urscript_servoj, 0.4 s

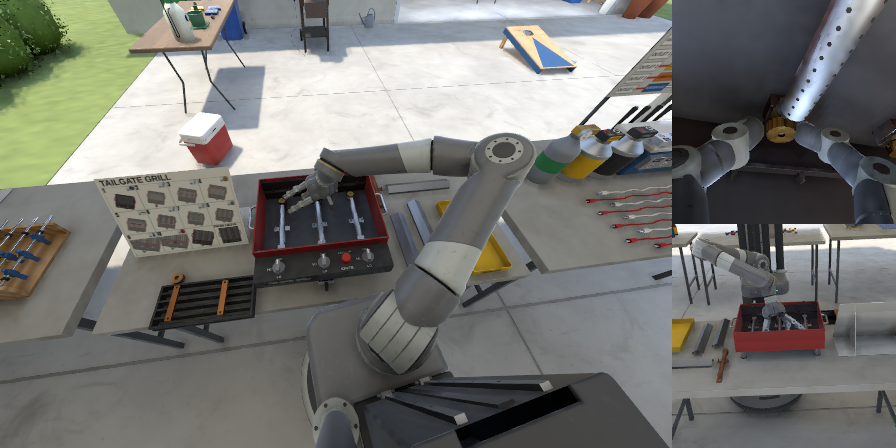R joints 59 64 82 122 -108 60 -46, 621 56 93, 41 14 -90, -16 98 8, 25, tips 0 -30 176, 30 121 160, 0 19 176, -30 120 161. Torso joints 656. Base. Head -15 55. Camera 10 139 774, 55 -15 -82, -26 -97 0
servoj([1.0269, 1.1229, 1.4250, 2.1267, -1.8878, 1.0463, -0.8103])
rq_move(213)
set_thumb([0.000, -0.030, 0.176])
set_index([0.030, 0.121, 0.160])
set_middle([0.000, 0.019, 0.176])
set_ring([-0.030, 0.120, 0.161])
set_torso([0.656])
set_base([0.000, 0.000, 0.0000])
set_head([-0.2625, 0.9597])

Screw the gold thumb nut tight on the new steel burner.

servoj([1.0774, 1.1747, 1.4432, 2.0805, -1.7255, 1.0026, -1.2350])
rq_move(238)
set_thumb([0.000, -0.031, 0.175])
set_index([0.030, 0.124, 0.157])
set_middle([0.000, 0.013, 0.173])
set_ring([-0.030, 0.124, 0.157])
set_base([0.000, 0.000, 0.0004])
set_head([-0.2654, 0.9593])
